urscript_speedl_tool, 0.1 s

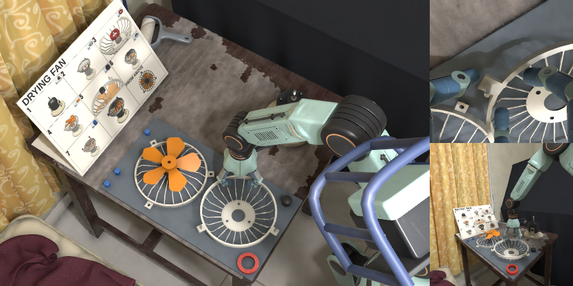R 40 1609 770, 0 100 0, -5 0 -100, 52, tips 0 -34 146, 29 17 146, -29 17 146. Base. Camera 1664, -2 88 48, 100 2 0

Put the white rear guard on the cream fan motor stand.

speedl(in_tool([0.000, 0.000, 0.000, 0.00, 0.00, 0.00]), a=5)
rq_move(175)
set_thumb([0.000, 0.010, 0.000])
set_index([0.000, 0.000, 0.000])
set_middle([0.010, -0.005, 0.000])
set_base([0.000, 0.000, 0.00])
